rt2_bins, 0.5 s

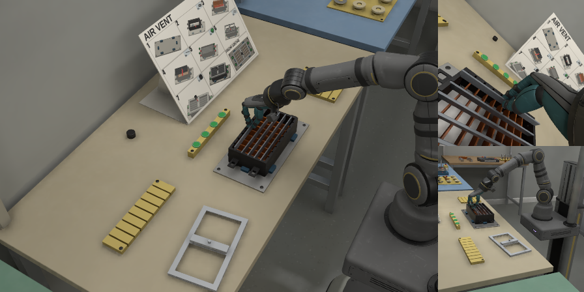R 544 -24 937, 4 3 -100, 99 -14 4, 0, tips 12 32 104, 19 43 106, 6 46 105. Base. Camera 75 924 1922, 36 -60 -71, -86 -50 -2

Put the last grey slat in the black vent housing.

0 128 127 126 128 128 128 253 128 129 128 128 127 128 128 127 129 128 128 128
